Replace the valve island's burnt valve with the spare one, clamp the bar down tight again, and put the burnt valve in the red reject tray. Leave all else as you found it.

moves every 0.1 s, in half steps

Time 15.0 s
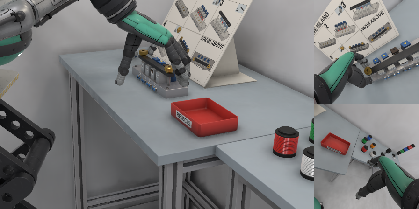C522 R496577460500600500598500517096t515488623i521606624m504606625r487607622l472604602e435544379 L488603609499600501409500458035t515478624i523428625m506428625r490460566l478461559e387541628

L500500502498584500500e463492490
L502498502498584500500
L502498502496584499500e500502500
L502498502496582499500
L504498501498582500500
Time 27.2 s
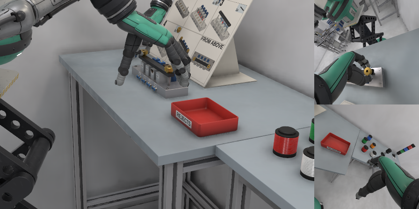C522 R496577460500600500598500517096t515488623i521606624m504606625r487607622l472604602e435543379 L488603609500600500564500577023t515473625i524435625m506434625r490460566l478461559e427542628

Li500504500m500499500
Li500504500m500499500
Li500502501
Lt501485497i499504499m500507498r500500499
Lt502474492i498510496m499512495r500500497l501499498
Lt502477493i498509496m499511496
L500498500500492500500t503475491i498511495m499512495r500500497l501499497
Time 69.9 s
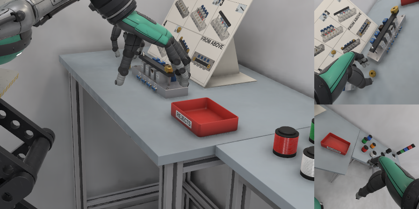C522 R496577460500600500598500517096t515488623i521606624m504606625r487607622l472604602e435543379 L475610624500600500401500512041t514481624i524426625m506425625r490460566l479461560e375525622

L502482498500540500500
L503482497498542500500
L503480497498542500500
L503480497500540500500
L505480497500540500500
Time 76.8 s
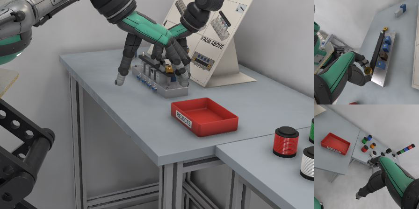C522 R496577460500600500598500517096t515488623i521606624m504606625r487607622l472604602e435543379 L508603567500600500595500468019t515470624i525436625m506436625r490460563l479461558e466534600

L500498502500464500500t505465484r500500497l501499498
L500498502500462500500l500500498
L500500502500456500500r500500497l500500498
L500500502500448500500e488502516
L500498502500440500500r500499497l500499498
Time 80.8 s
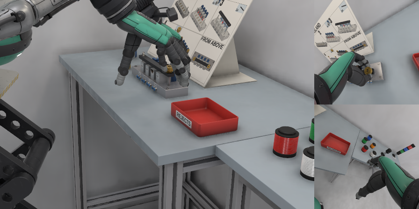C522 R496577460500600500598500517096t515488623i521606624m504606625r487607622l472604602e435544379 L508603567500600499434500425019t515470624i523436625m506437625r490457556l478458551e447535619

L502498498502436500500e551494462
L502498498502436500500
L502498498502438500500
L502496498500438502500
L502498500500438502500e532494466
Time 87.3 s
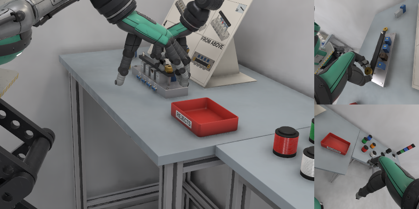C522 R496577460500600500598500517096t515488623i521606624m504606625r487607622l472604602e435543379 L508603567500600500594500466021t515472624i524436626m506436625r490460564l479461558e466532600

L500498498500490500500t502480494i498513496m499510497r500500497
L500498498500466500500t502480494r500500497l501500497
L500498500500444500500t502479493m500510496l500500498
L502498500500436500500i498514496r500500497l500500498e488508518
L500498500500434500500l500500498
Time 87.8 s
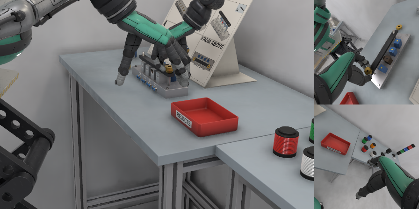C522 R496577460500600500598500517096t515488623i521606624m504606625r487607622l472604602e435543379 L508603567500600500600500499020t514471624i524437626m506436625r490460560l479460555e465534602

L500498500500434498500t503479493r500499497l500499498
L500498500498434500500t504479493l500499498e475500529
L500498500498434500500
L500498500500434500500r500499499l500499498
L500500500500436500500
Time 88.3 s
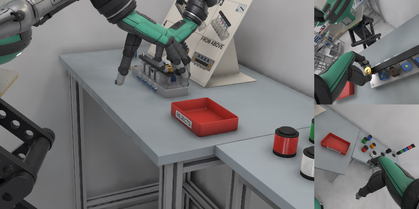C522 R496577460500600500598500517096t515488623i521606624m504606625r487607622l472604602e435543379 L508603567500600500583500556020t514471624i525437626m506436625r490459557l478459552e458535609

L500498502498436498500e461500538
L500498502498436498500r499499499
L500498502500434500500
L500498500500434500500
L500498500500434500500e449500534
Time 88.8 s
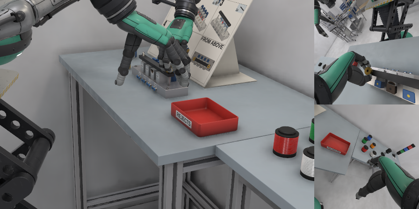C522 R496577460500600500598500517096t515488623i521606624m504606625r487607622l472604602e435543379 L508603567499600500538500593020t514471624i525437626m506436625r490458556l478458551e447536619

L500498502500436498500
L498498502500436498500
L498498502498434498500
L500498500498434500500
L500498500500436500500
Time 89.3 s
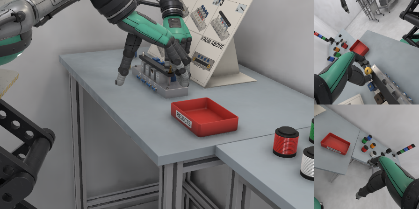C522 R496577460500600500598500517096t515488623i521606624m504606625r487607622l472604602e435543379 L508603567500600500479500598020t514471624i525437626m506436625r490458556l478458551e433537626

L498498500500436500500t505478493i496514495r500499499e455500517
L498498500500434500500
L498498500500434500500
L498498500500434500500
L498498500500434500500
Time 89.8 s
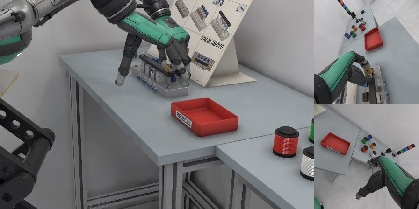C522 R496577460500600500598500517096t515488623i521606624m504606625r487607622l472604602e435543379 L508603567500600500428500570020t515471624i523437626m506436625r490457556l478458551e422538629

L498498500500434500500
L498498500502434500500
L498498500502434500500
L498498500500434500500
L498498500500434500500
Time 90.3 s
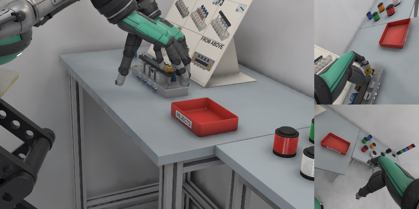C522 R496577460500600500598500517096t515488623i521606624m504606625r487607622l472604602e435543379 L508603567500600499402500518020t515471624i523437626m506436625r490457556l478458551e422539629

L498498500502434500500e546480488
L498498498502432502500
L500498498502432502500
L500498498502434500500
L498498498502434500500
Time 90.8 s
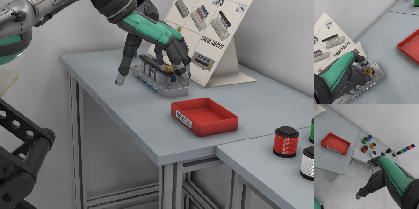C522 R496577460500600500598500517096t515488623i521606624m504606625r487607622l472604602e435543379 L508602567501600499409500459020t515472624i523437626m506436625r490457556l478458551e435534625

L498498498502434502500e568482462
L500498498502434502500
L500498498502434502500
L498498498502434502500e556492459
L500498498502434502500
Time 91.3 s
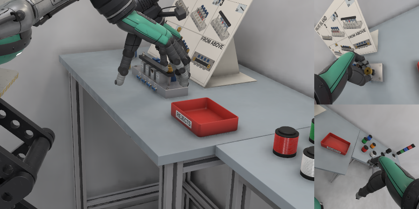C522 R496577460500600500598500517096t515488623i521606624m504606625r487607622l472604602e435543379 L508602567501600499447500415020t515471624i523437626m506436625r490457556l478458551e451532616

L500498498502432502500
L500498498502432502500
L500498498502434502500e537504463
L500498498500434502500e533494462
L500498498500444502500t503478493m500509497e525488469
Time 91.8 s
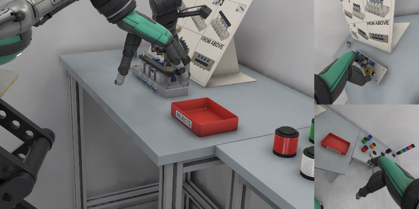C522 R496577460500600500598500517096t515488623i521606624m504606625r487607622l472604602e435543379 L508602567501600500504500400020t515471624i523437626m506436625r490457556l478458551e461532607

L500498498500468502500
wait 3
Lt503487497i499509498m500506498
Lt500498500i500501500m500501500
Lt500501500i500499500m500499500
Lt500501500i500498500m500498500
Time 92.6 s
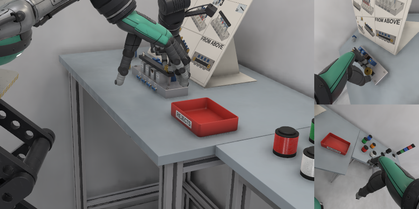C522 R496577460500600500598500517096t515488623i521606624m504606625r487607622l472604602e435544379 L508602567501600500518500402023t513473625i523435627m506434626r490457556l478458551e462531605

Lt500502500m500498500
Lt500502500i499498500m500498500
Lt501506500i499492499m500494500r500502502l500501502
Lt501504500i500493499m500494499r500501504l500501503
Li501496499m500497499r500503505l501502506
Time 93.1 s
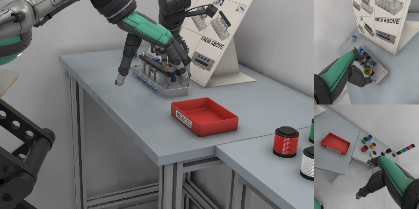C522 R496577460500600500598500517096t515488623i521606624m504606625r487607622l472604602e435544379 L509602567500600500518500402035t514478625i523428626m506428625r490459558l478459553e462531604

Lt501500500r500501506l500501504
L498500500500514500500m500501500r500500504l500500503
L498500500500550500500r500500504l500500502e484490515
L500498500500580500500r500500502
L498498502500594500500r500500502
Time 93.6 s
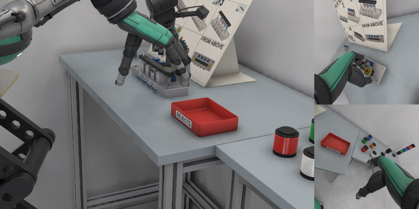C522 R496577460500600500598500517096t515488623i521606624m504606625r487607622l472604602e435543379 L509602567500600500478500403035t514478625i524428625m506429625r490460565l478460558e459530608

L498498502500596500500r500500502l501500501e441492554
L498498502500596500500
L498498500500596500500r500500501
L498500500500596498500l500501501
L500500502498596498500
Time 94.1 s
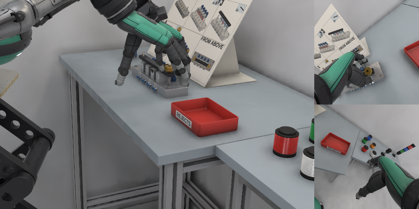C522 R496577460500600500598500517096t515488623i521606624m504606625r487607622l472604602e435543379 L508602566500600501411500455035t515478625i524428625m506429625r490460566l479461559e441531622

L500500502498596500500
L500500502498596500500
L500500502498594500500
L500500502498592500500
L501498504498588500500
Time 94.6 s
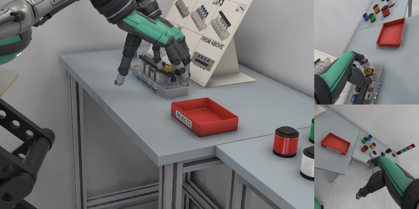C522 R496577460500600500598500517096t515488623i521606624m504606625r487607622l472604602e435543379 L508603567499600501407499537035t515478625i524428625m506429625r490460566l478461559e422538629

L503498505498584500500
L503498503498582500500
L502500500498582502500
L502500500498586502500
L502498500498592502500
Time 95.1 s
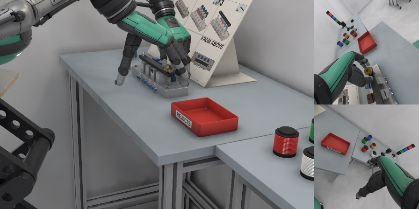C522 R496577460500600500598500517096t515488623i521606624m504606625r487607622l472604602e435543379 L508602567500600501459499591035t515478625i524428625m506429625r490460566l478461559e427537628

L502496500498596500500
L500498498498598500500
L500500498500598502500e581492459
L500500498500596502500
L502498500500596500500
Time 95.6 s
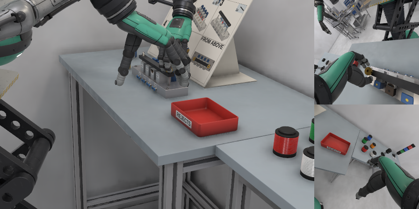C522 R496577460500600500598500517096t515488623i521606624m504606625r487607622l472604602e435544379 L508602567500600499543500590035t515478625i524428625m506429625r490460566l478461559e446536619

L500498500502596500500e572494444
L500500500502598500500
L500500500502598500500e558484441
L500502500502596500500
L500498500504596501500
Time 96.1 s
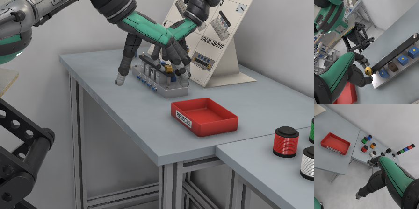C522 R496577460500600500598500517096t515488623i521606624m504606625r487607622l472604602e435543379 L508602567500600499597500525035t515478625i524428625m506429625r490460566l478461559e461534606

L500500500504596501500e532486458
L500498500502596498500
L500498500502574500500
L500498500502536500500
hold
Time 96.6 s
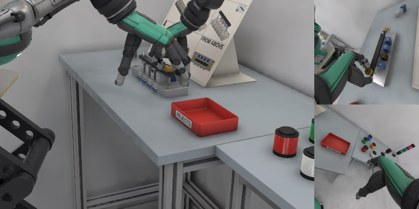C522 R496577460500600500598500517096t515488623i521606624m504606625r487607622l472604602e435543379 L508602567500600499594500466035t515478625i524428625m506429625r490460566l478461559e466532600

Lt500498500
Lt500494500i500505500m500505500
hold
Lt500494500i500505500m500505500
Lt500495500i500505500m500505500
Lt500500499i500505500m500505500
Lt500498499i500501500m500501500
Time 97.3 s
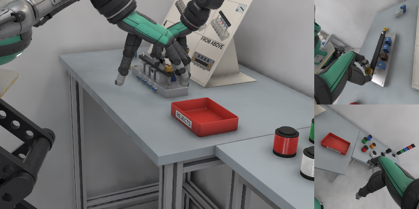C522 R496577460500600500598500517096t515488623i521606624m504606625r487607622l472604602e435543379 L508602567500600500594500467023t515473625i524435626m506435626r490460566l478461559e466532600

Lt501489497i499504498m500503498r500500499l501500499
Lt502480495i499507498m500506497r500500497l501500497
Lt503476492i499510497m500509496
L500498500r500500497
L500498500500484500500t502478493i498511497m500510496r500500497l501499497
L500498502500458500500t502479493
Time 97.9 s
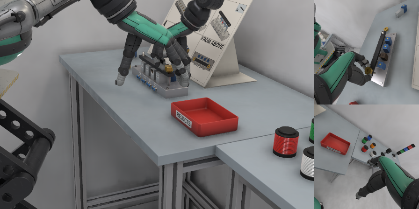C522 R496577460500600500598500517096t515488623i521606624m504606625r487607622l472604602e435543379 L509602567500600500595500470020t515470624i524435625m506435625r490460563l479461556e466532600

L500498502500440500500r500500497e491506514
L500498502500434500500m499510496r500500497l500500498
L498498502500434500500
L498498502500434500500r500499497l500500498e477502528
L498498500500436500500
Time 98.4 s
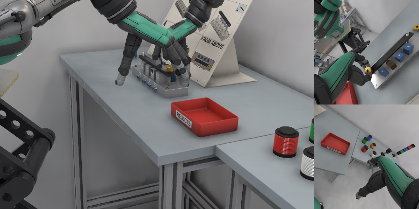C522 R496577460500600500598500517096t515488623i521606624m504606625r487607622l472604602e435543379 L508602567499600500596501527020t514470624i524435625m506435625r490460559l479460553e462534605

L498498500500436498500
L498498500498434498500r500499499l500499499
L498498500498434500500e461498538
L498498500498434500500
L498498500500436500500t504479493r499499499l500499499
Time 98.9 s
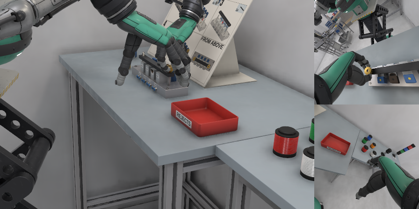C522 R496577460500600500598500517096t515488623i521606624m504606625r487607622l472604602e435543379 L508602567500600500565500576020t514470624i524435625m506435625r490458557l479459551e454534614

L498498500500436500500
L498498500500434500500
L498498500498434498500
L498498500498436498500e444498532
L500498500500436500500
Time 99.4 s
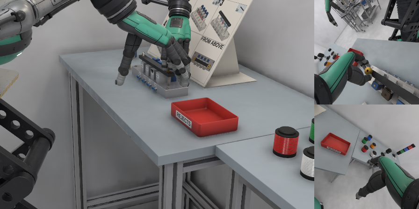C522 R496577460500600500598500517096t515488623i521606624m504606625r487607622l472604602e435543379 L508602567500600500511500599020t515470624i524435625m506435625r490458556l478458551e440535623

L500498498500434500500
L498498498500434500500
L498498500500434498500
L500498500500436500500
L500498498500436500500
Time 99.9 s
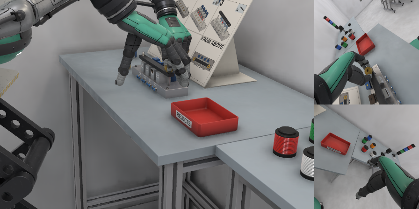C522 R496577460500600500598500517096t515488623i521606624m504606625r487607622l472604602e435543379 L508602567500600500454500589020t515470624i524435625m506436625r490458556l478458551e427537628

L500498498500434500500
L498498498500434498500
L500498498500434498500
L500498498500434500500
L500498498500434500500
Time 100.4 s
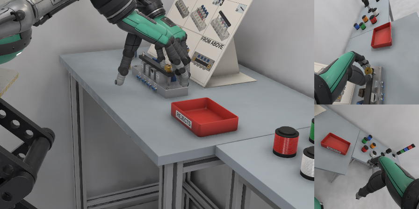C522 R496577460500600500598500517096t515488623i521606624m504606625r487607622l472604602e435543379 L508602567500600500412500548020t515471624i524435625m506436625r490458556l478458551e421539630

L500498498500434500500
L500498498502434500500e528488496
L500498498502434500500
L502498498502434500500
L502498500502432500500
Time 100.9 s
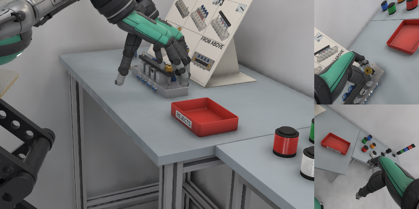C522 R496577460500600500598500517096t515488623i521606624m504606625r487607622l472604602e435543379 L508602567500600499400500491020t514471624i524436625m506436625r490458556l478458551e427537628

L502498500502432500500e562474477
L502498498502434500500
L502498498502434500500
L502498500502434502500
L500498500502432502500
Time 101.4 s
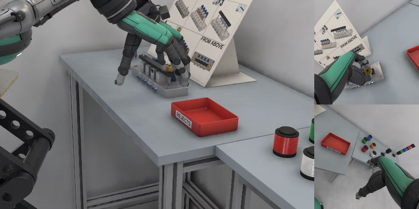C522 R496577460500600500598500517096t515488623i521606624m504606625r487607622l472604602e435543379 L508602567501600499423500436020t514471624i524436625m506436625r490458556l478458551e443532621

L500496500502432502500e561486456
L500498500502434502500
L500496500502434502500
L500496500502434502500
L500498500502434502500e542500458
